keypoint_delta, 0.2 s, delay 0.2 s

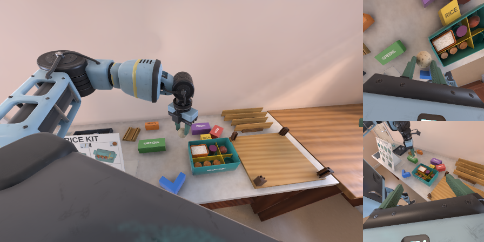R 410 200 161, -70 50 51, 59 0 81, 110. L 4 391 364, 0 100 0, 79 0 -61, 36. Base. Camera 1445, 0 68 73, 100 0 0

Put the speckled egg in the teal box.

R500500500500500500500500500 L603519470498501504505501498 B500500500
